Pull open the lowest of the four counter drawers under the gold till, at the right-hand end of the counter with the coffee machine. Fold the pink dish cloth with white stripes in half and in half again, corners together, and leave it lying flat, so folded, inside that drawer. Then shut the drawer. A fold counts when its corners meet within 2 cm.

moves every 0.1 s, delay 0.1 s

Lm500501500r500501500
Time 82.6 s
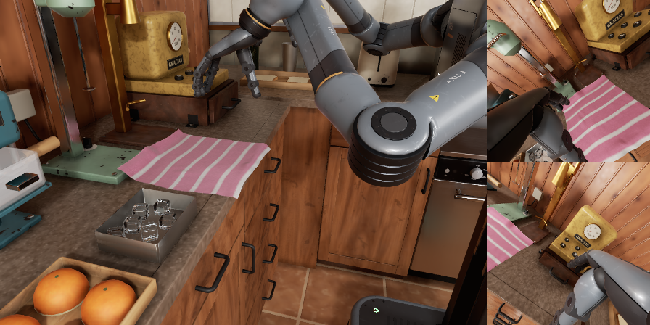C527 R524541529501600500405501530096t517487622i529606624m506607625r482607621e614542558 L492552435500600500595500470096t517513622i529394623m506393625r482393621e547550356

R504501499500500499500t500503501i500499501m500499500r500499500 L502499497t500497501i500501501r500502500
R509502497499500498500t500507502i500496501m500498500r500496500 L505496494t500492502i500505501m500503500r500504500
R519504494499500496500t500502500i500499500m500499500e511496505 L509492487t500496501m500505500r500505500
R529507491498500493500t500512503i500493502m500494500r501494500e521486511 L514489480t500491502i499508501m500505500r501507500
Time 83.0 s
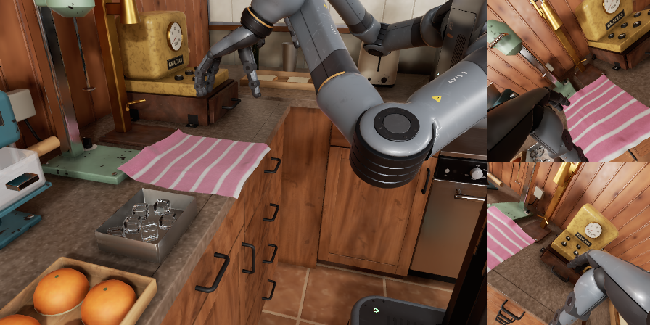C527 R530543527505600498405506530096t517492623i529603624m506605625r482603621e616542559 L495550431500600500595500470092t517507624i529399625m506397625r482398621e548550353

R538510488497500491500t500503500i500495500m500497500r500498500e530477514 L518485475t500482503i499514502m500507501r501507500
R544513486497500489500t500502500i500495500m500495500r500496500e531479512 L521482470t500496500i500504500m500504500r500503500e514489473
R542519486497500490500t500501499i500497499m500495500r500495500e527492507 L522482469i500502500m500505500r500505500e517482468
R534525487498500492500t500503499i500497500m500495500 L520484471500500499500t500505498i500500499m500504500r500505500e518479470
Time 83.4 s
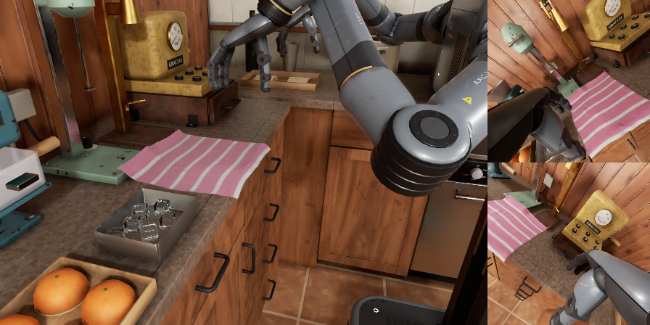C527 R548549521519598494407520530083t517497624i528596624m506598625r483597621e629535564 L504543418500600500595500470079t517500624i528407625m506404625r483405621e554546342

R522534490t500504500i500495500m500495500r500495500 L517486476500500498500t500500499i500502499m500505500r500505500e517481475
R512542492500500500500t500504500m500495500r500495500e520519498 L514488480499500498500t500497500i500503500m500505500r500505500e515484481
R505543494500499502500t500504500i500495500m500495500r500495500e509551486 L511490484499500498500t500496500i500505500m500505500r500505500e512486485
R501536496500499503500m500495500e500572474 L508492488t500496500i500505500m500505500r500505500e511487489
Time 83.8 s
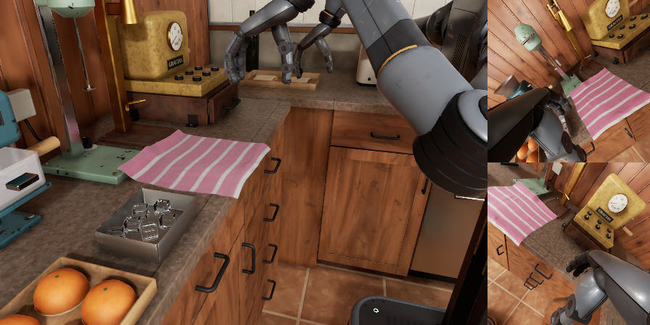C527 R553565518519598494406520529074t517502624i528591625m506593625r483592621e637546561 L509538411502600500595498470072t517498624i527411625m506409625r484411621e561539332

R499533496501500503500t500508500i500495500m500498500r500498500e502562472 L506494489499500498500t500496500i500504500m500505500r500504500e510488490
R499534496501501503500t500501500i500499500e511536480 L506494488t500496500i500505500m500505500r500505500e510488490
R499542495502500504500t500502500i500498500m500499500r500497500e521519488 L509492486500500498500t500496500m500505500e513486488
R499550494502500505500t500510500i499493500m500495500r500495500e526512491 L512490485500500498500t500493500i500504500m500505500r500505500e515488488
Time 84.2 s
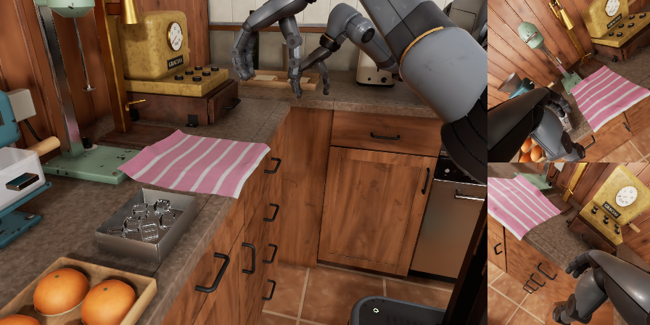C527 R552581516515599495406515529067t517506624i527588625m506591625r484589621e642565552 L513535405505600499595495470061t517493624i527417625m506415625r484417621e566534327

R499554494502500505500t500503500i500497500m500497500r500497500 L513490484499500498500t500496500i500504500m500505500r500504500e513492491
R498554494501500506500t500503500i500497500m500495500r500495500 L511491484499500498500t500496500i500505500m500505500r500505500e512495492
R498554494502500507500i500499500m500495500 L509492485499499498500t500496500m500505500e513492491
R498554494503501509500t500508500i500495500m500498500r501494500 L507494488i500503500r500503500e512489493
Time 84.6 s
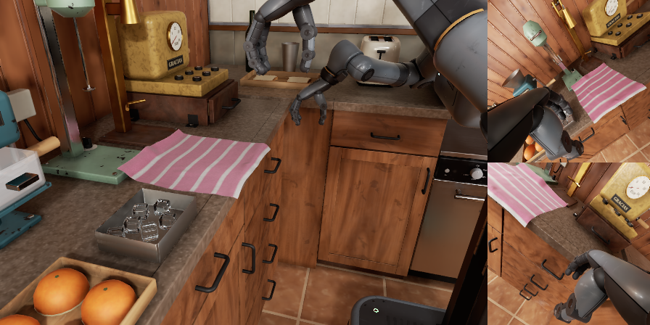C527 R552605513506600498405506530056t517511624i527583625m506585625r484583621e652570548 L518531399507600498595492470049t517488624i526422625m506422625r485422621e572530323

R499554494503500512500t500499500i500499500m500499500r500499500 L505495492499500499500t499496500e509492494
R500554495504500515500t500503500i500495500m500495500r500495500e516508490 L504497496t500498500i500502500m500502500e506495497
R500555496505501517500t500503500r500495500e529518471 Lt500490499i500506499m500503499e503497498
R500554496505500518500t500504500i500495500m500495500e532524456 L500499500t500498500i500501500m500500499
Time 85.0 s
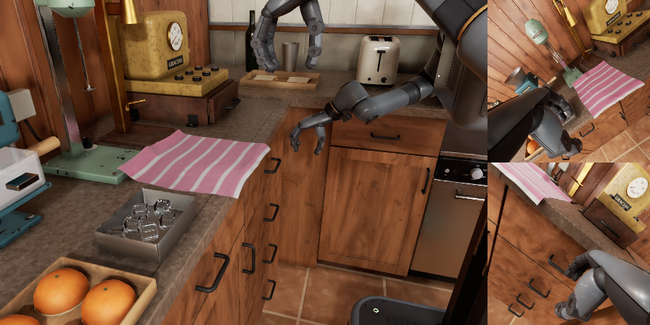C527 R551628511486599505406485530047t517515624i526578625m506580625r485578621e662576540 L519530396508600497595491470041t517482624i526426625m506425625r485423621e575528322

R501553495505500518500t500504500i500495500m500495500r500495500e526523454 Li500499500m500499500
R501550495505500518500t500504500i500495500m500495500r500495500e517521456 Li500497500
R501546496505500516500t500504500i500496500m500495500r500495500e509518460
R501543496504500513500t500504500i500497500m500495500e499514473
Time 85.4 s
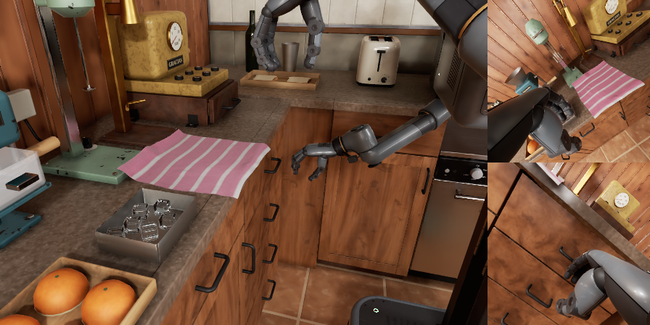C527 R551649509461591513413459527037t517520624i526572625m506574625r485572621e670585521 L519530396508600497595491470042t517482624i526424624m506424625r485424621e575528322

R501533496502500509500m500499500r500498500
R500520497501499506500t501514497i499492499m500496499
R499508500501500504500t500503499i500498500m500499500
Rt500511498i500494499m500495499
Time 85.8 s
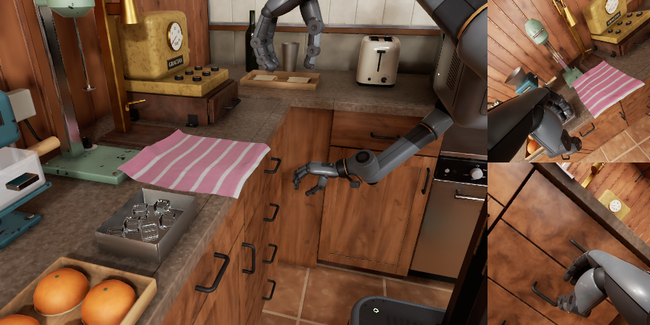C527 R551659507452587515417450526023t518529622i525567624m506570624r485570621e667587519 L519530396508600497595491470042t517482624i526424624m506424625r485424621e575528322

Rt499494501i500503500m500500501
hold
hold
R500500500
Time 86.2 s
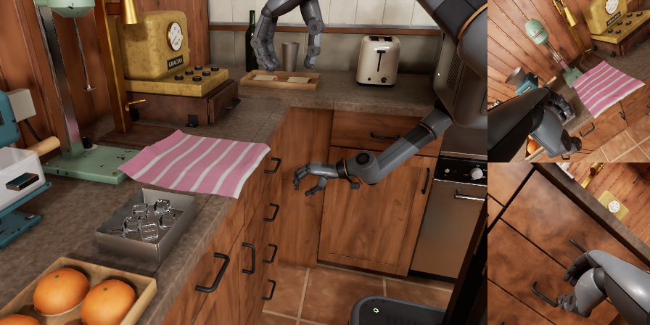C527 R551659507452587515417450526029t517524623i526569624m506570625r485570621e667587519 L519530396508600497595491470042t517482624i526424624m506424625r485424621e575528322

R500501500 L500501500
R500505500e500505500 L500505500e500505500
R500510500e501511500 L500510500e500510500
R500515500e501516500 L500515500e500515500
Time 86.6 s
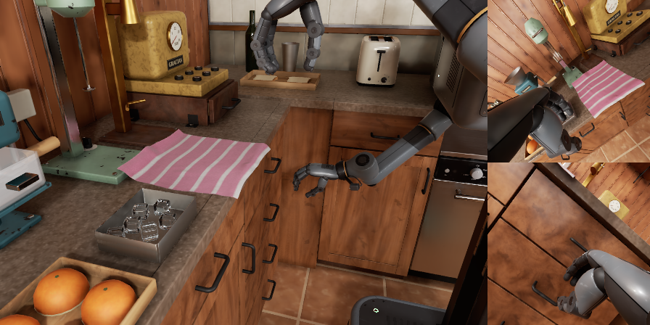C527 R551662507452587515417450526030t517524623i526569624m506570625r485570621e667590519 L519533396508600497595491470042t517482624i526424624m506424625r485424621e575530322

R500520500e500519500 L500519500e500520500
R500524500e498521501 L500524500e501524500
R500526500e497521501 L500527500e502525499
R500523500e498521500 L500524500e501522500
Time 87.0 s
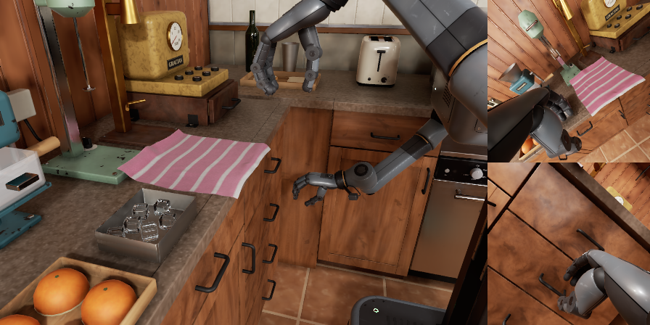C527 R551673507452587515417450526030t517523623i526569624m506570625r485570621e666599519 L519544396508600497595491470042t517482624i526424624m506424625r485424621e576540321

R500520500e500520500 L500520500e500520500
R500520500e500520500 L500519500e500520500
R500519500e501520500 L500519500e500520500
R500519500e501520500 L500519500e500520500
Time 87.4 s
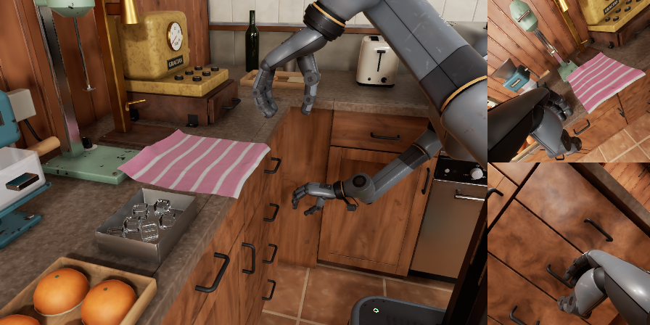C527 R551682507452587515417450526030t517523623i526569624m506570625r485570621e666608519 L519553396508600497595491470042t517482624i526424624m506424625r485424621e576549322

R500521500e500520500 L500520500e500520500
R500520500e500520500 L500520500e500520500
R500519500e501520500 L500520500e500520500
R500521500e501521500 L500520500e500521500
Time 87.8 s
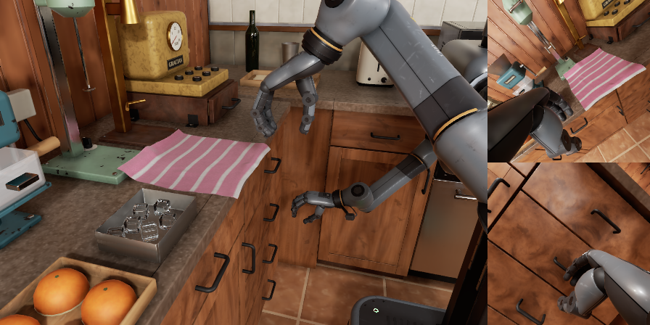C527 R551690507452587515417450526030t517523623i526569624m506570625r485570621e666617519 L519561396508600497595491470042t517482624i526424624m506424625r485424621e576558322

R500520500e501521500 L500520500e500520500
R500520500e501521500 L500520500e500520500
R500520500e501520500 L500520500e500521500
R500520500e500520500 L500520500e500521500
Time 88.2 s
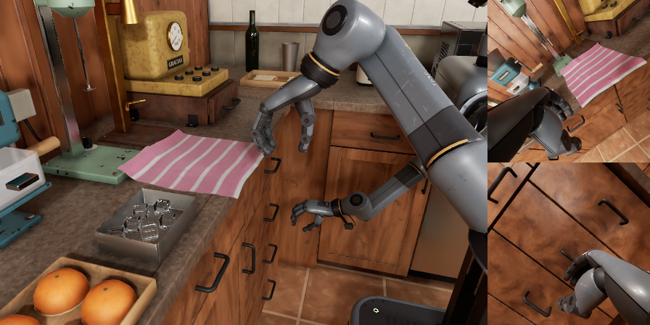C527 R551699507452587515417450526030t517523623i526569624m506570625r485570621e666626519 L519570396508600497595491470042t517482624i526424624m506424625r485424621e575567322

R500520500e500520500 L500520500e500521500
R500520500e500520500 L500520500e500520500
R500519500e501520500 L500519500e500519500
R500515500e503519500 L500515500e499517500
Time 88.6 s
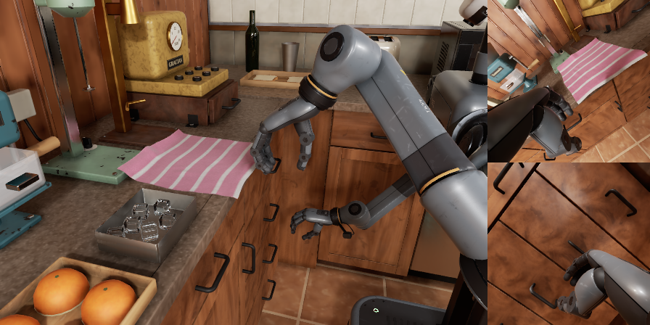C527 R551708507452587515417450526030t517523623i526569624m506570625r485570621e666635519 L519578396508600497595491470042t517482624i526424624m506424625r485424621e575576322

R500511500e504516500 L500510500e499512500
Re502508500 L501505500
hold
hold
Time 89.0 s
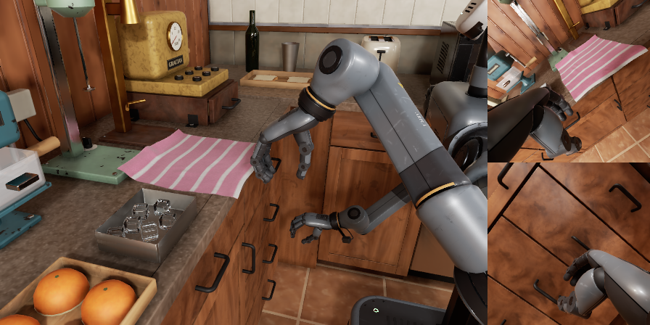C527 R550710507452587515417450526030t517523623i526569624m506570625r485570621e667639519 L519581396508600497595491470042t517482624i526424624m506424625r485424621e575579322

hold
R500501500
R500503500 L500503500
R500507500e500506500 L500507500e500507500
R500511500e501512499 L500512500e500512500
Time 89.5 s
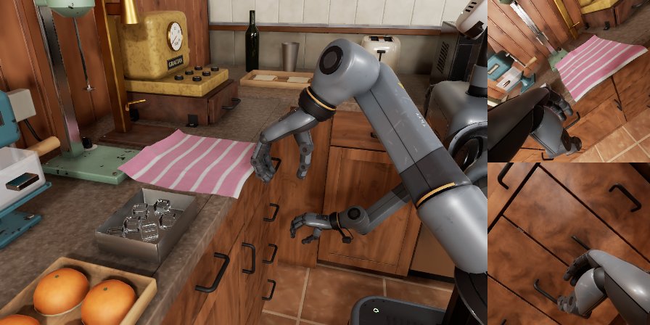C527 R551712507452587515417450526030t517523623i526569624m506570625r485570621e667640519 L519582396508600497595492470042t517482624i526424624m506424625r485424621e575580322

R500516500e501517500 L500516500e500517500
R500521500e500520500 L500520500e500520500
R500526501e498522501 L500525500e501524500
R500526500e498522501 L500526500e501525500
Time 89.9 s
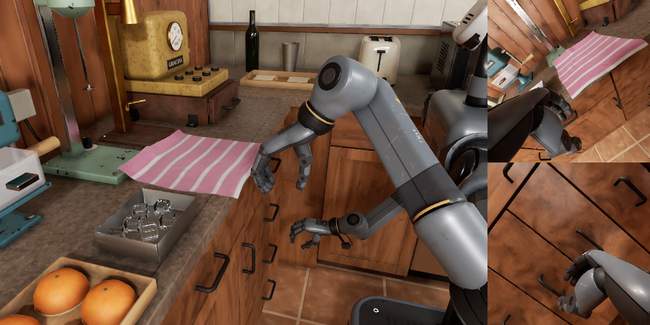C527 R551719507452587515417450526030t517523623i526569624m506570625r485570621e666648519 L519590396508600497595491470042t517482624i526424624m506424625r485424621e575589322

R500524500e499521500 L500524500e501524500
R500520500e500520500 L500520500e500520500
R500519500e500520500 L500519500e500519500
R500520500e500520500 L500520500e500520500
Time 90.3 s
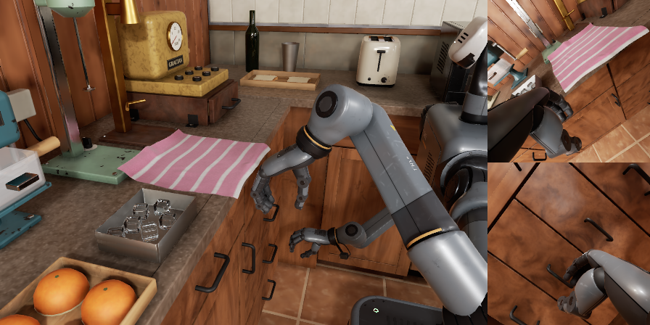C527 R551729507452587515417450526030t517523623i526569624m506570625r485570621e666658519 L519600396508600497595491470042t517482624i526424624m506424625r485424621e576599321

R500520500e501520500 L500520500e500520500
R500520500e501520500 L500520500e500520500
R500521500e500520500 L500521500e500521500
R500520500e500520500 L500520500e500520500
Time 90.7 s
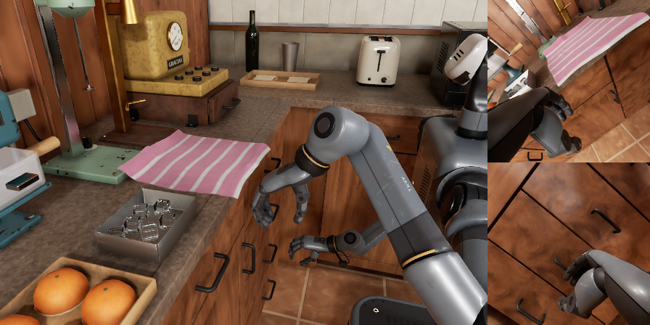C527 R551739507452587515417450526030t517523623i526569624m506570625r485570621e666667519 L519609396508600497595491470042t517482624i526424624m506424625r485424621e576608321

R500519500e501520500 L500519500e500519500
R500520500e501520500 L500519500e500520500
R500520500e501520500 L500520500e500520500
R500520500e500520500 L500520500e500521500
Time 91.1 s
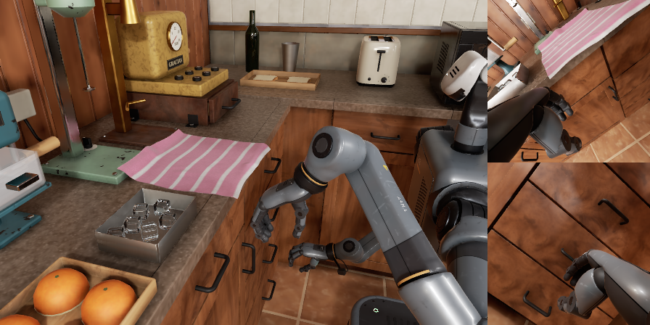C527 R551748507452587515417450526030t517523623i526569624m506570625r485570621e666675519 L519619396508600497595491470042t517482624i526424624m506424625r485424621e576617321

R500520500e500520500 L500520500e500520500
R500520500e500520500 L500520500e500520500
R500520500e500520500 L500520500e500520500
R500518500e501520500 L500519500e500519500
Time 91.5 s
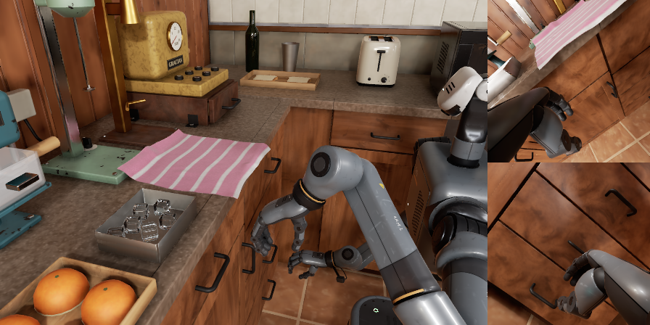C527 R551757507452587515417450526030t517523623i526569624m506570625r485570621e666684519 L519628396508600497595491470042t517482624i526424624m506424625r485424621e576626321

R500515500e503519500 L500515500e499517500
R500510500e504515500 L500510500e498512500
R500505500e502507500
Re500501500
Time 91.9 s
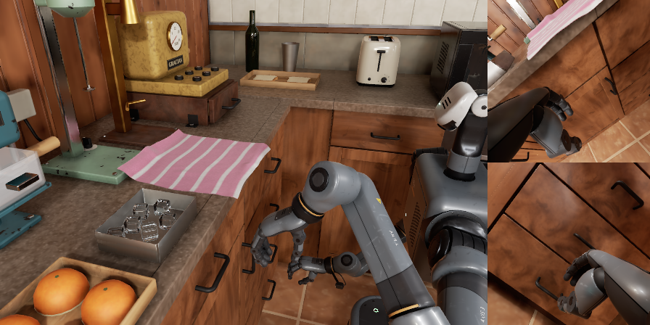C527 R550762507452587515417450526030t517523623i526569624m506570625r485570621e667691519 L519633396508600497595491470042t517482624i526424624m506424625r485424621e575631322

hold
hold
R496504501
R492508502
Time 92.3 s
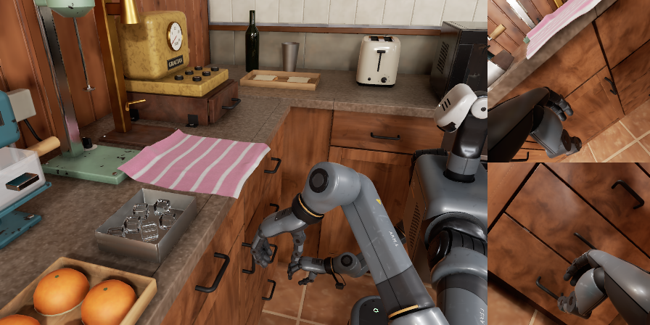C527 R550762507452587515417450526030t517523623i526569624m506570625r485570621e666691519 L519633396508600497595491470042t517482624i526424624m506424625r485424621e575631322

R486513503
R480519504
R474523506
R472526507
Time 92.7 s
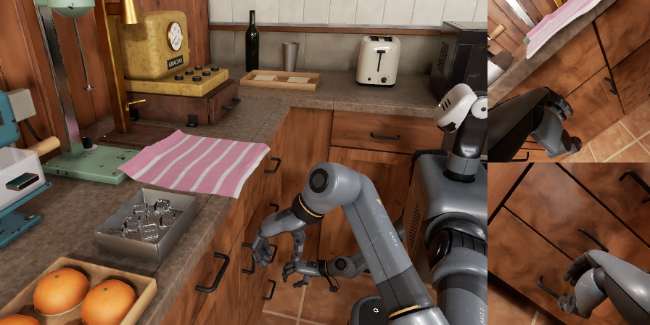C527 R543769509452586515418450526030t517523623i526569624m506570625r485570621e655694519 L519633396508600497595491470042t517482624i526424624m506424625r485424621e575631322

R474525506
R478523505
R483521504
R487519503
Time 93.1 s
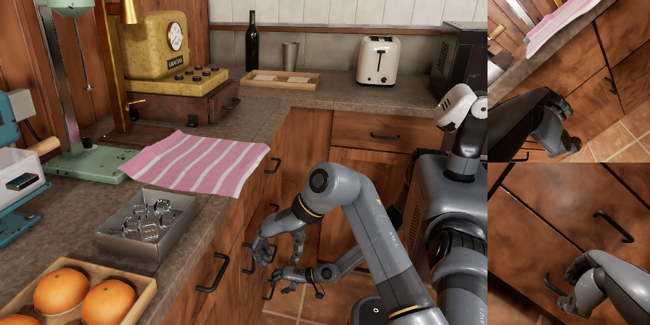C527 R532781512452586515418450526030t517523623i526569624m506570625r485570621e639695518 L519633396508600497595491470042t517482624i526424624m506424625r485424621e575631322

R491516503
R493512502
R495509501
R496505501m500502500
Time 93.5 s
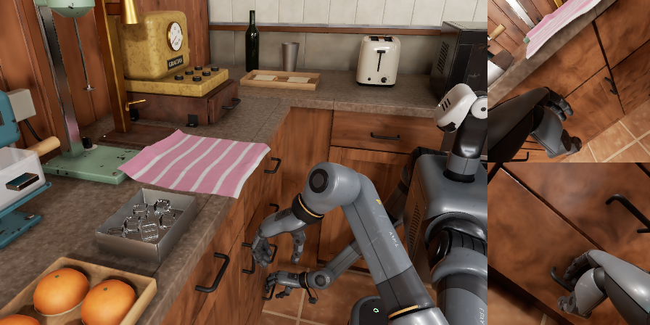C527 R529786513452586515418450526028t517523623i526569624m506567624r485570621e631695517 L519633396508600497595491470042t517482624i526424624m506424625r485424621e575631322

R497503501m500504500
Rm500506501
Rm500507501
R498500501m500508502
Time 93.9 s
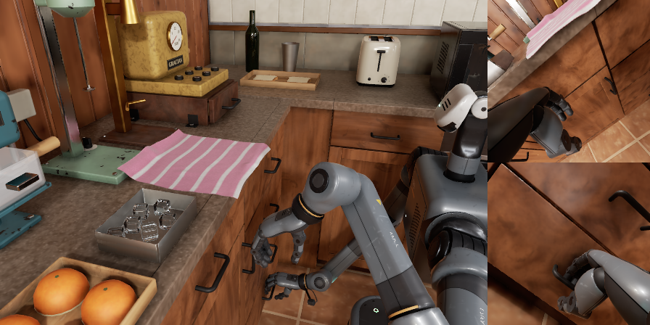C527 R529787513452586516418449526028t517523623i526569624m506566623r485570621e630695516 L519633396508600497595491470042t517482624i526424624m506424625r485424621e575631322

Rt500501500i500499500m500505502r500499500
Rt500504499m500502501
Rt501510498i500496499m500500501r500496500
R498500501499499499500t502520495i499490498m500497500
Rt503529489i499484495m500494498
Rt503526489i499485495m500493497
